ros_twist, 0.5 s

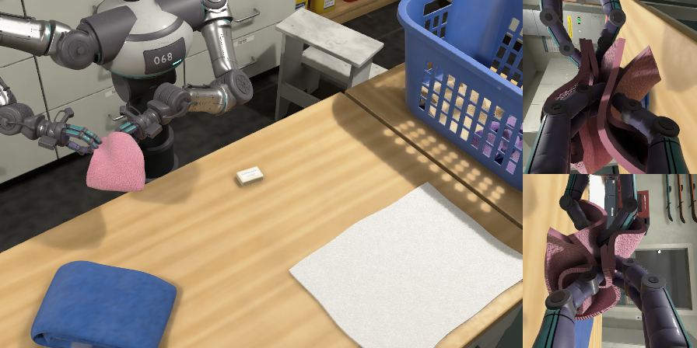R 291 -278 161, 79 60 -14, 11 8 99, 2, tips 0 -8 98, 8 5 99, -8 5 98. L 308 -242 145, 24 -96 -15, -4 15 -99, 2, tips 0 7 94, 8 -6 95, -8 -7 96. Camera 1234 -649 1076, -53 46 -71, 61 79 5

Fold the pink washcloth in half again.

right_twist: {linear: {x: 0.102, y: 0.033, z: -0.008}, angular: {x: 0.00, y: 0.00, z: 0.00}}
right_gripper: {position: 0.000}
right_thumb: {thumb_x: 0.000, thumb_y: 0.000, thumb_z: 0.000}
right_index: {index_x: 0.000, index_y: 0.000, index_z: 0.000}
right_middle: {middle_x: 0.000, middle_y: 0.000, middle_z: 0.000}
left_twist: {linear: {x: 0.105, y: 0.034, z: -0.008}, angular: {x: 0.00, y: 0.00, z: 0.00}}
left_gripper: {position: 0.000}
left_thumb: {thumb_x: 0.000, thumb_y: 0.000, thumb_z: 0.000}
left_index: {index_x: 0.000, index_y: 0.000, index_z: 0.000}
left_middle: {middle_x: 0.000, middle_y: 0.000, middle_z: 0.000}
